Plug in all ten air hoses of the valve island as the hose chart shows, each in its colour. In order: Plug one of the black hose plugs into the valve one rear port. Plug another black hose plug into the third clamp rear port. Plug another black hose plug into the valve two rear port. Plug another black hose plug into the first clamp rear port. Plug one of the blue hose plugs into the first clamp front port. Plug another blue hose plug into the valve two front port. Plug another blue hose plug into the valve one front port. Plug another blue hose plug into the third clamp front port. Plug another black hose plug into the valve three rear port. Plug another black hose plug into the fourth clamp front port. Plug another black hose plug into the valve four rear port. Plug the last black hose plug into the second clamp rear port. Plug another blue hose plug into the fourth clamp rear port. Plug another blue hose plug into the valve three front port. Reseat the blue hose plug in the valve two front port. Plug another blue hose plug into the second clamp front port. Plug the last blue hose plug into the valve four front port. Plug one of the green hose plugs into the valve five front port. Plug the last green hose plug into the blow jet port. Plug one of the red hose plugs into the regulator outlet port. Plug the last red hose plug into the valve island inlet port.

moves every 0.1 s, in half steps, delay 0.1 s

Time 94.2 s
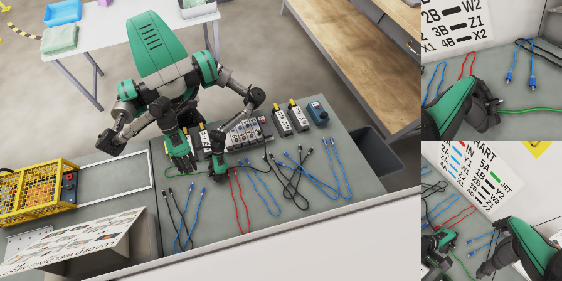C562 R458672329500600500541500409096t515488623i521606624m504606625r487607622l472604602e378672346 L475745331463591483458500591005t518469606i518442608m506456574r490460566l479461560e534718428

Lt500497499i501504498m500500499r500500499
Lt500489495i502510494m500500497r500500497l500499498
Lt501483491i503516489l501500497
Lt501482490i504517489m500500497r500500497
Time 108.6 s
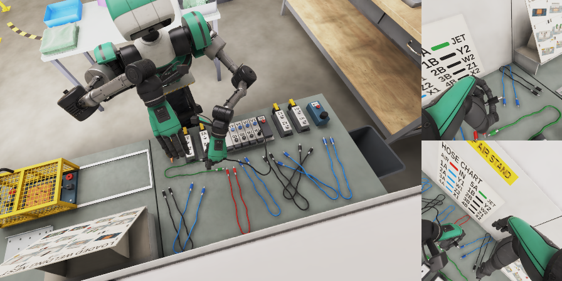C562 R458635329500600500541500409096t515488623i521606624m504606625r487607622l472604602e372625360 L473693331461592495489501599003t517467607i520443607m507455563r490457556l478458551e519682431

L496498512490512485500
L496498515485516481500
L494498516484518480500
L495498518482520478500
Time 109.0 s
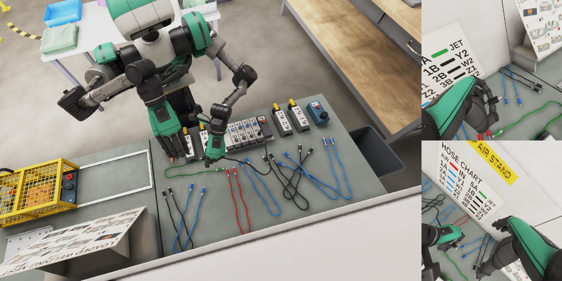C562 R458635329500600500541500409096t515488623i521606624m504606625r487607622l472604602e372625360 L473693333471595490499510599003t517467607i520443607m507455563r490457556l478458551e521683434

L495500518484520480500
L496502519484518480500
L495502518484518480500
L495502518484518480500
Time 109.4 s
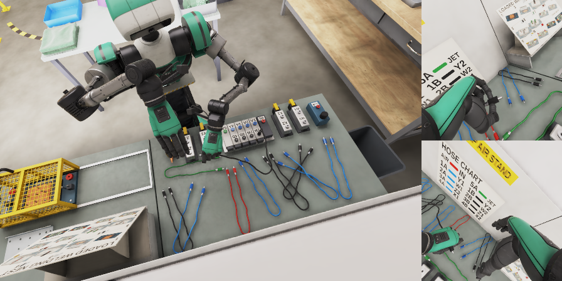C562 R458635329500600500541500409096t515488623i521606624m504606625r487607622l472604602e372625360 L473694336483597482514520597003t517467607i520443607m507455563r490457556l478458551e523684438

L495502518484518480500
L496504519485518479500
L495504518484518477500
L497504517482518478500
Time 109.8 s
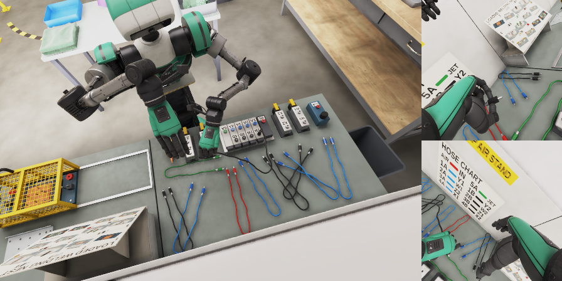C562 R458635329500600500541500409096t515488623i521606624m504606625r487607622l472604602e372625360 L472694340495596473529528592003t517467607i520443607m507455563r490457556l478458551e526684442

L495504518484518480500t502493496i500507496
L496506519484518480500
L494506519484520480500
L496508519484520480500
